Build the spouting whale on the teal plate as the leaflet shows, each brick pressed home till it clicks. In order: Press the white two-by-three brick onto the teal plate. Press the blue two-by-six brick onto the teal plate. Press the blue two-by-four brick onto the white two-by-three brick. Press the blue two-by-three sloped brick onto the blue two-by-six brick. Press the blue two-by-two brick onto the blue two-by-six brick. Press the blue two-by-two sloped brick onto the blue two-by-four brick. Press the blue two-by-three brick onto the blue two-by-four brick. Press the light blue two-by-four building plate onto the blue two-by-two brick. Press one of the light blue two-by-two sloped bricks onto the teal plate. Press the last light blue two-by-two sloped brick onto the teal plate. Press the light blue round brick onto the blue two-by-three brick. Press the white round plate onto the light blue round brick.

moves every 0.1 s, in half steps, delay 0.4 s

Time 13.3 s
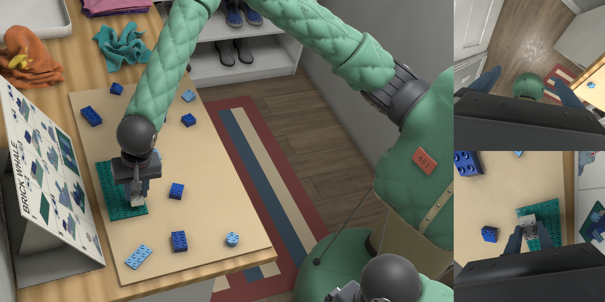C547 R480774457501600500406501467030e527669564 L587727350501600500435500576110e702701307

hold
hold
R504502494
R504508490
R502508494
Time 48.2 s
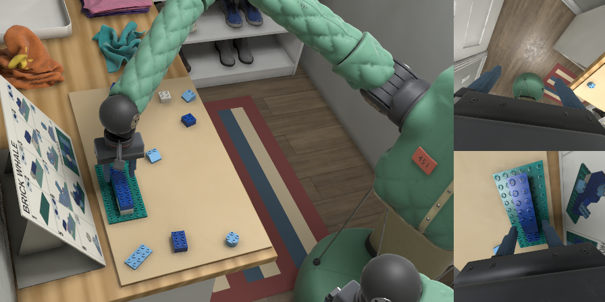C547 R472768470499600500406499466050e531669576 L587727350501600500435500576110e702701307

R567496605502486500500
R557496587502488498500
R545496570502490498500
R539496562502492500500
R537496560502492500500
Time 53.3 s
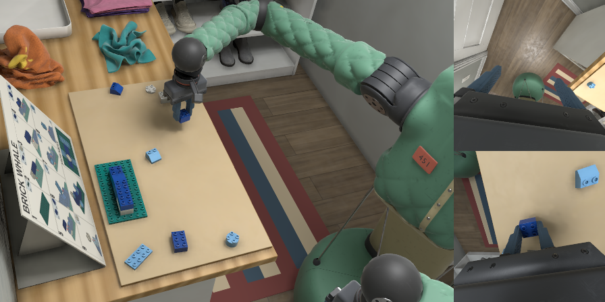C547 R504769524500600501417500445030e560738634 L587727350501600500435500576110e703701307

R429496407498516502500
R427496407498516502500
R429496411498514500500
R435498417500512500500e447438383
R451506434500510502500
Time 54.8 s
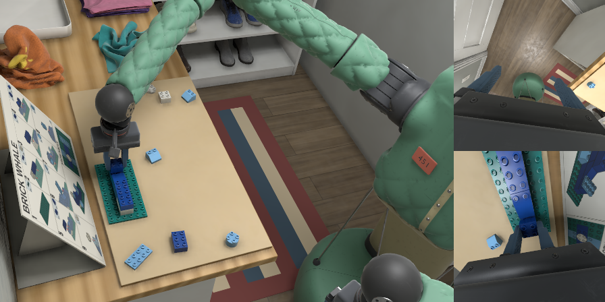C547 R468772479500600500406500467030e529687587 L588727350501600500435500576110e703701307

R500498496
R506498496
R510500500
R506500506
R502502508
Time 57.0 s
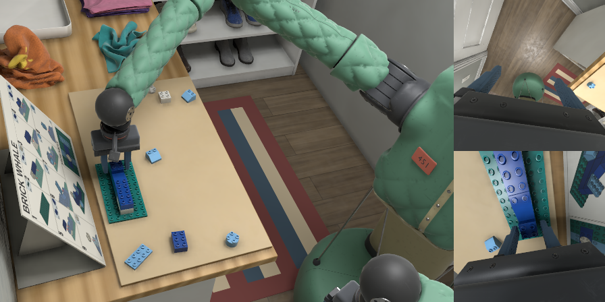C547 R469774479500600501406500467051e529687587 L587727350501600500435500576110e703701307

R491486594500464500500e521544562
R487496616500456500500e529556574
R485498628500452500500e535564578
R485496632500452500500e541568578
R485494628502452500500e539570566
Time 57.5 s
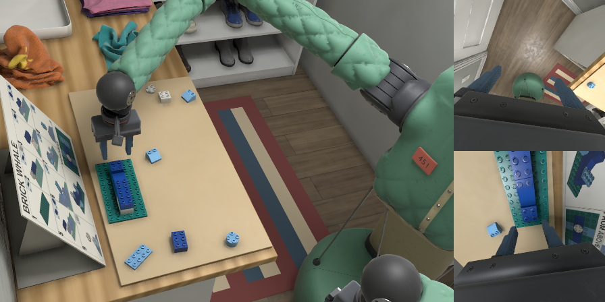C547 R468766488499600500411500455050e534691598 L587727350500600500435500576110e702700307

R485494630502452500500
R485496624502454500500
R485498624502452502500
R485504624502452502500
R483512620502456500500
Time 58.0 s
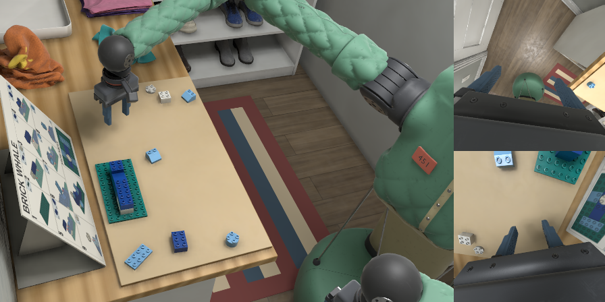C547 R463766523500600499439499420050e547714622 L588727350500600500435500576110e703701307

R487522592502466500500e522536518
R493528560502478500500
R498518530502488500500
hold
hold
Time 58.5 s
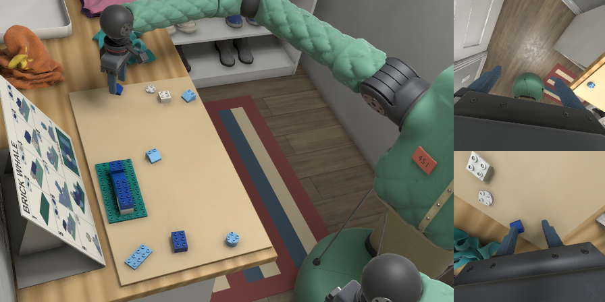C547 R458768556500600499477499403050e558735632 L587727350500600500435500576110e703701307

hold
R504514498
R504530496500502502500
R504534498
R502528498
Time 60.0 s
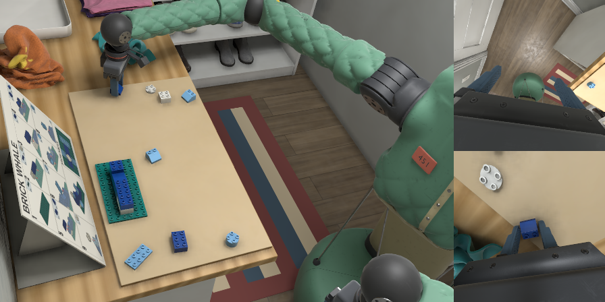C547 R458780561499600500484500401031e561738634 L587727350501600500435500576110e703701307

R502470500
R502448500
R502458498
hold
R502496500
hold
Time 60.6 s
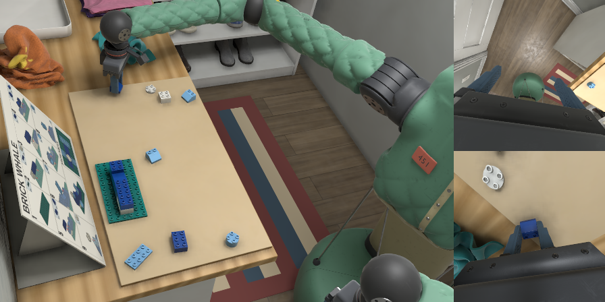C547 R458775561499600500484500401030e560737634 L587727350501600500435500576110e703701307

R504492498
R508470480500506500500
R514448456500512500500
R521450422500522500500
R527466392500532500500
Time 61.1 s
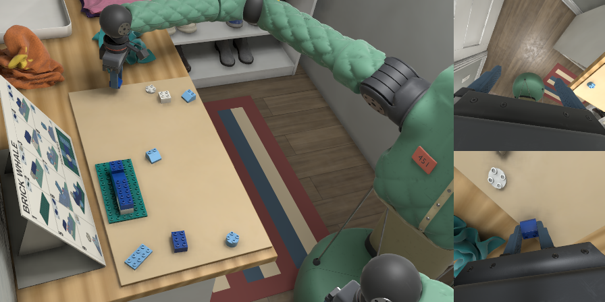C547 R458773561500600500484500401030e560737633 L587727350501600500435500576110e703701307

R527482378500536500500
R527492370498536500500
R529494370498536500500e445402433
R529492374498538500500e447408427
R527496372498538500500e445410415
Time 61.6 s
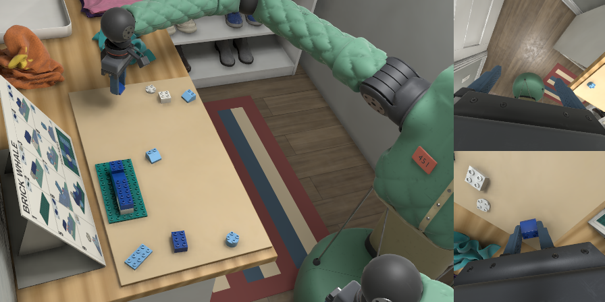C547 R462764538499600501462500408030e552722627 L587727350501600500435500576110e703701307

R525498372498538500500e447412407
R527500368498538500500e445418393
R527498370498536500500e451426390
R529498366498536500500e451434378
R529498364498538500500e455442374
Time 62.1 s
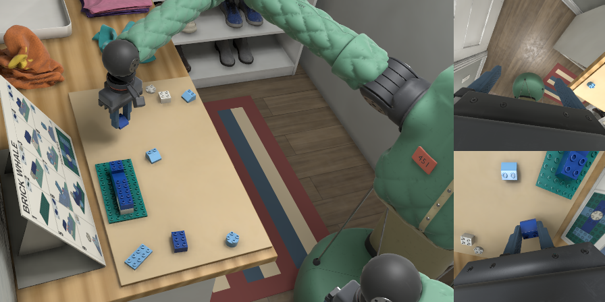C547 R469764503500600501432500427030e539698608 L587727350501600500435500576110e703701307

R529498364498538500500e459450370
R525500380498534502500e467462378
R521508406500526502500e473476398
R513512442500516500500
R508508472498508500500
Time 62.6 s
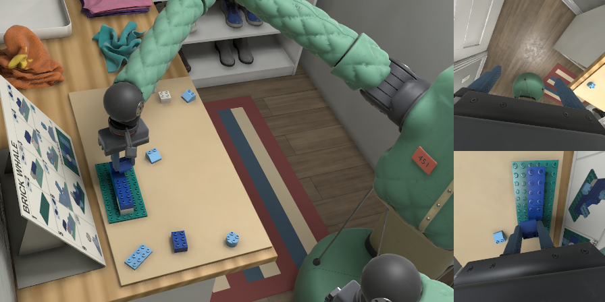C547 R475765467500600501411500454030e528681579 L587727350501600500435500576110e703700307

hold
hold
hold
R502500498
R500504498
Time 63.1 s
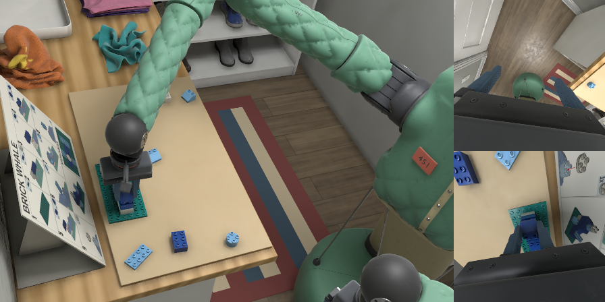C547 R478768452500600500405500468030e524677566 L587727350501600500435500576110e702700307

R502504498
R506500498
R508500502
R506500508
R498502506
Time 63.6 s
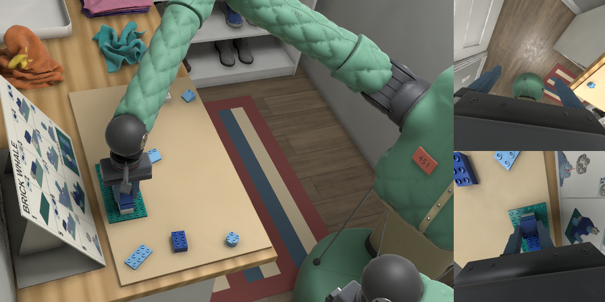C547 R478768452500600501405500467030e524677565 L587727350501600500435500576110e703700307

R494502502
R498502496
R504504492
R506512496
R506520500
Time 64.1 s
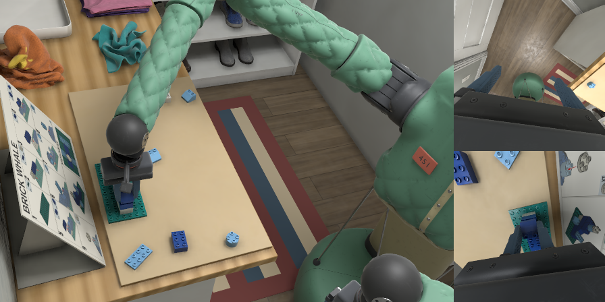C547 R478768452499600500405500467030e524677565 L588727350500600500435500576110e702700307

hold
R506522502
hold
hold
R504508502
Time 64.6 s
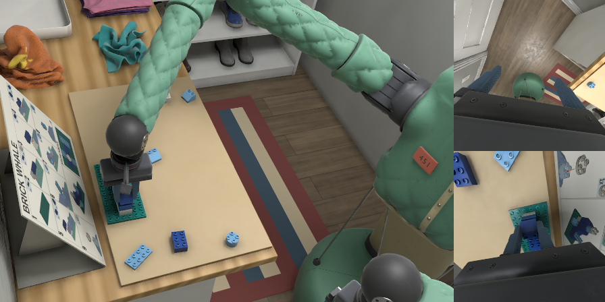C547 R478768451499600500405499467030e524677564 L588727350500600500435500576110e702700307

R504496502
R504494502
R504492500
hold
hold
R502496500500502500500
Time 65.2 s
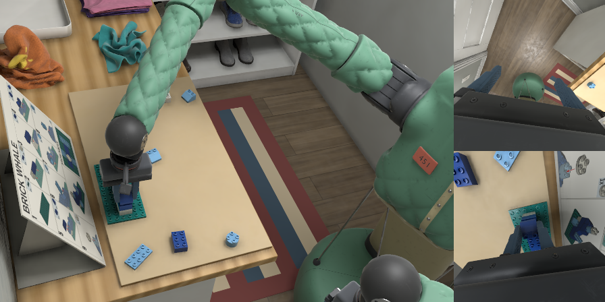C547 R478768451499600501405500467030e524677565 L587727350501600500435500576110e702701307

hold
hold
R500498500
R500498500500498500500
hold
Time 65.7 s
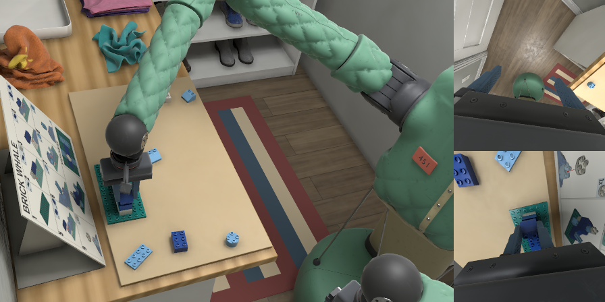C547 R478768451500600500405500468030e524676565 L588727350500600500435500576110e703700307

hold
hold
hold
R502500500
R502506498
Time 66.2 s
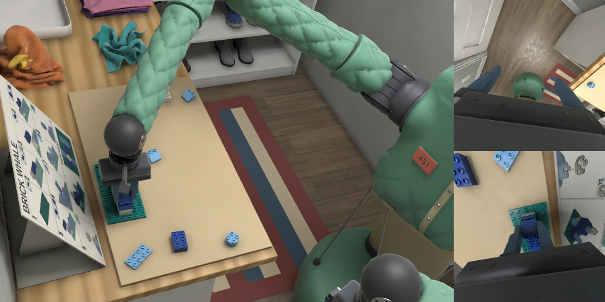C547 R477768451500600500405500467030e524677564 L587727350501600500435500576110e703700307

R502512500
R502518502e494502476
R502518502e496498476
hold
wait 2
R502506502
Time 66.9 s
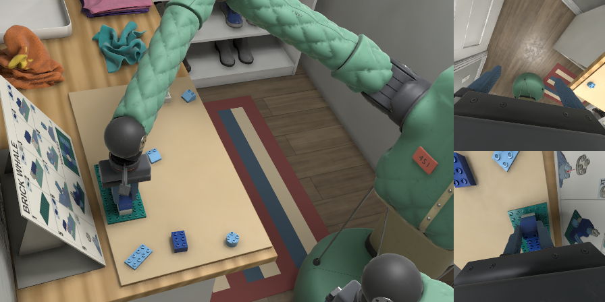C547 R477769451500600500405500467030e524675563 L588727350500600500435500576110e702700307

R502500502500500500515
R502498502500500500514
hold
hold
R504490500500500500506
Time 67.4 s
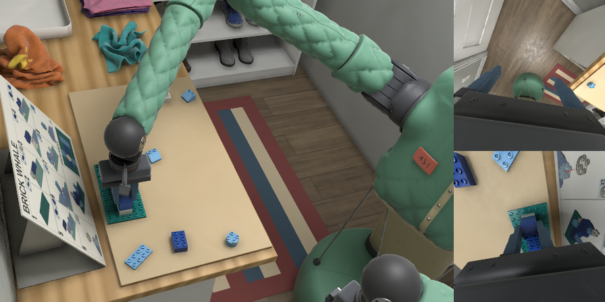C547 R477769451500600500405500467030e524675563 L587727350501600500435500576110e702701307

R504468498
R510450496
R532456486500502502500
R558478471500506502500
R582490453500508500500
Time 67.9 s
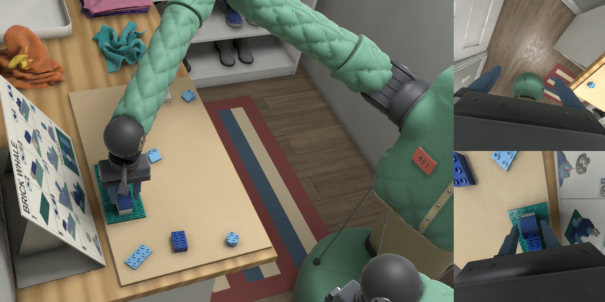C547 R477768451500600500405500467050e525674564 L587727350501600500435500576110e703700307

R599498441500508500500
R611518435500508500500e491486432
R603536439500508498500
R582544455500506498500
R552536471
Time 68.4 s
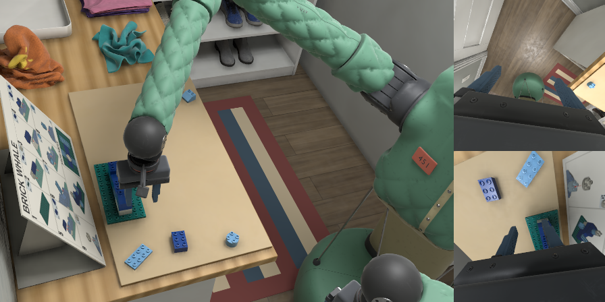C547 R494762441499600500404499472050e526667558 L587727350501600500435500576110e703700307

R526520488
R510504496
hold
hold
R502514500
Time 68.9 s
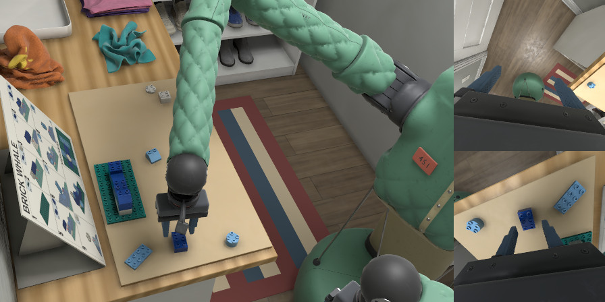C547 R512772431499600501403500477050e525666547 L587727350501600500435500576110e702700307

R504532500
R504536502
R504530502
R502516502
R502504502
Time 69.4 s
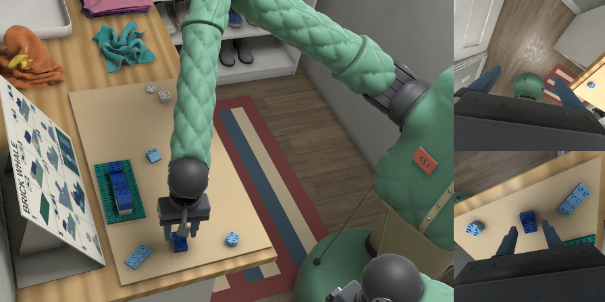C547 R513775430500600500403500476050e524667546 L588727350500600500435500576110e703700307

hold
R502498500500500500460
R502498500500500500460
R502498500500500500460
R502496502500500500462
hold
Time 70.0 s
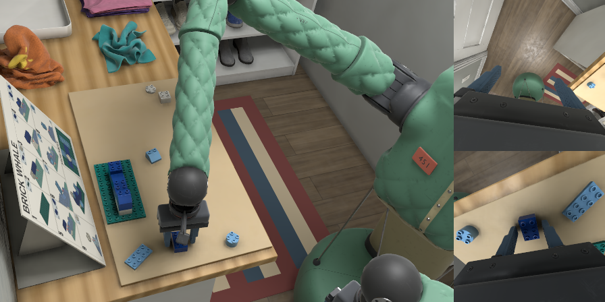C547 R513780431500600500403500476050e523669545 L588727350500600500435500576110e702700307

hold
R502492500
R502470500
R502450500
R502460500
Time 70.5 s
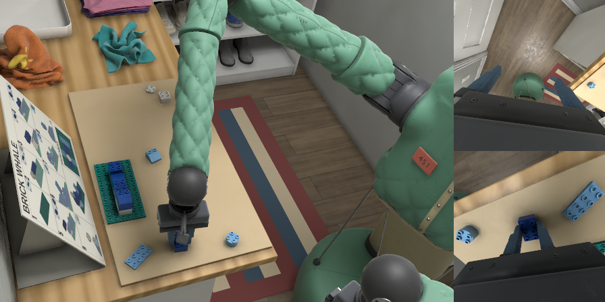C547 R513780431500600500403500476030e523669545 L587727350501600500435500576110e702700307

R502484502
hold
R502498500
hold
hold
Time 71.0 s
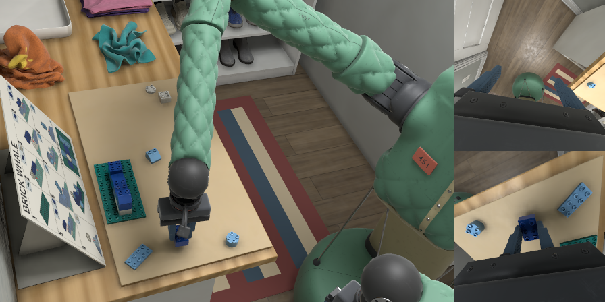C547 R513773431500600500403500476030e525666547 L588727350500600500435500576110e702700307

R494468508
R480442518
R454428536500498500500e504504540
R433436555500496500500
R417458569500494500500
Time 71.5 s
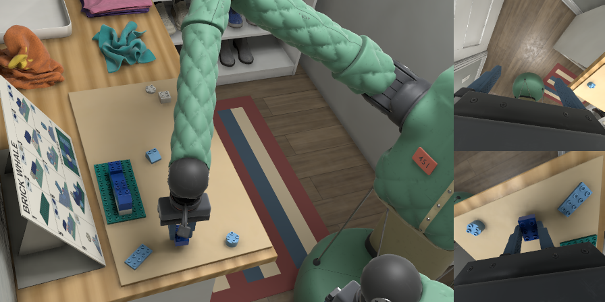C547 R513773431500600500403500476030e525665548 L587727350501600500435500576110e702700307

R413484575500494502500
R411494575500494502500
R413496573502494500500
R421498567502494500500
R433502555500496502500
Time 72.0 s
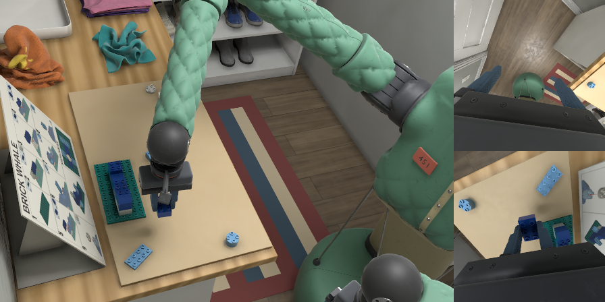C547 R496758444500600500404500473030e527668564 L588727350500600500435500576110e702700307

R460516534500498502500
R486532514e488522488
R498532502e486520480
R502524496
R504510496
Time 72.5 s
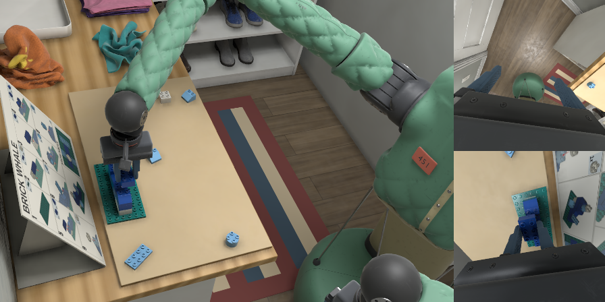C547 R475759462500600499405500468030e528674574 L587727350501600500435500576110e703700307

R504502500
hold
hold
R504500494
R504506488500498500500
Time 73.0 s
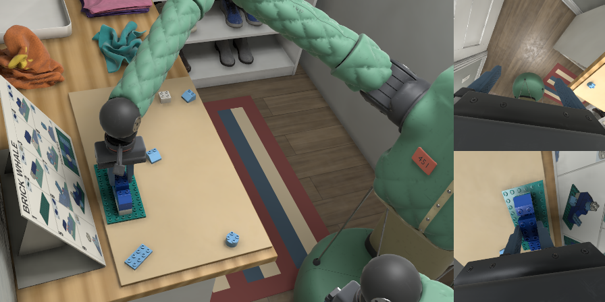C547 R474766462500600500405500468030e527677573 L587727350501600500435500576110e703701307

R506508492
R506506498
R502500500
R498498498
R500502500
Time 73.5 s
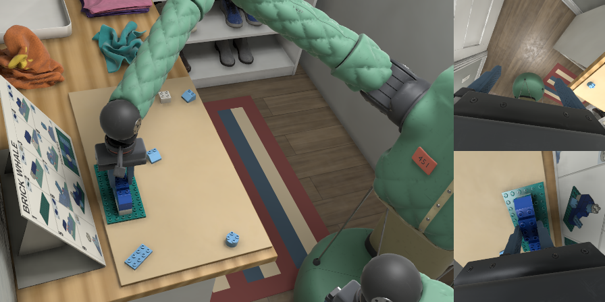C547 R474768461500600500405500467030e526677572 L587727350501600500435500576110e703701307

R506506502
R506514502
R504522502
R504520502
R504518502
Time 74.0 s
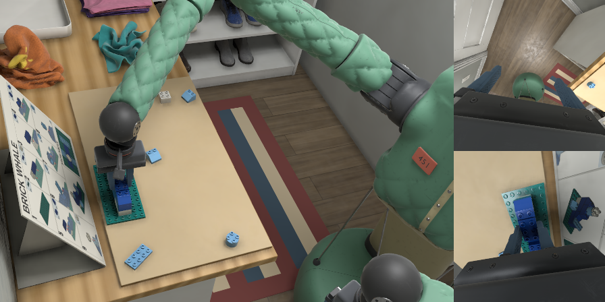C547 R474768460500600500405500467030e526677572 L587727350501600500435500576110e702701307

hold
hold
R504508502
R504500502500500500514
R504498502
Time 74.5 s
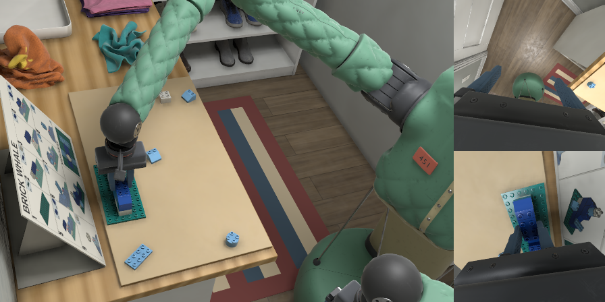C547 R474769460500600500405499467030e526677571 L588727350500600500435500576110e702701307

hold
hold
R504488500500500500506
R506468494500502500500
R508452486500508500500
R516458464500524500500
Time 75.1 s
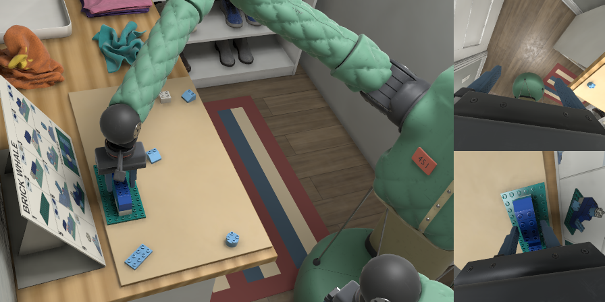C547 R474769461500600500405500467044e526677572 L587727350501600500435500576110e702701307

R525476440502540500500
R531490420502552500500
R535494408500560500500
R537496406500562500500e491476396
R537498406500564502500e493482394
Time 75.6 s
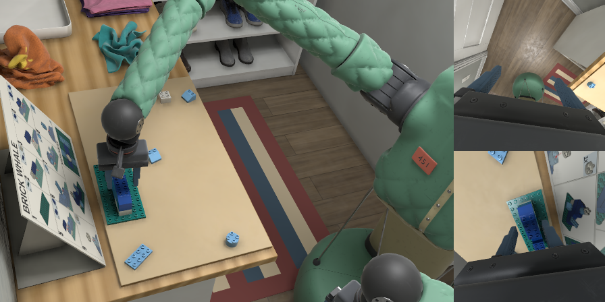C547 R477762453500600500401500484050e526671565 L588727350501600500435500576110e703701307

R535520412498560502500e493490394
R533542420498554500500
R525546446500538500500
R516538470500520500500
R506518490498508500500
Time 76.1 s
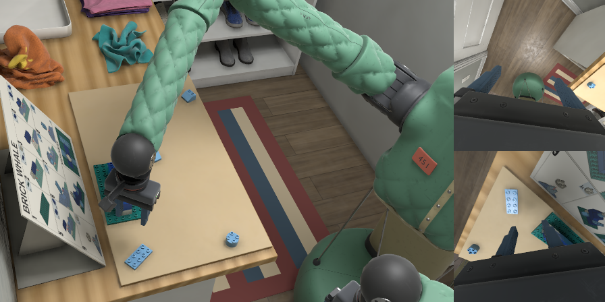C547 R486763428499600501409499541050e526663541 L587727350501600500435500576110e702700307

hold
hold
hold
R504516500500498500500
R504536500
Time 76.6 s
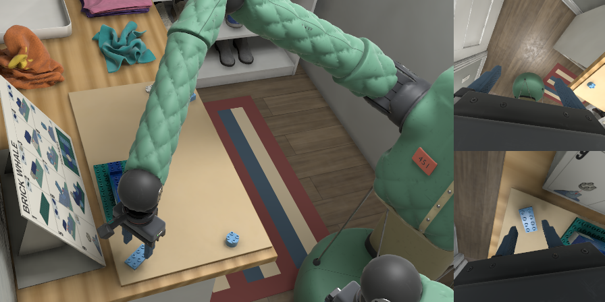C547 R489772419500600501418500558050e525664530 L588727350501600500435500576110e703700307

R502542502500498500500
R502534502
R502522502
R502508500
hold
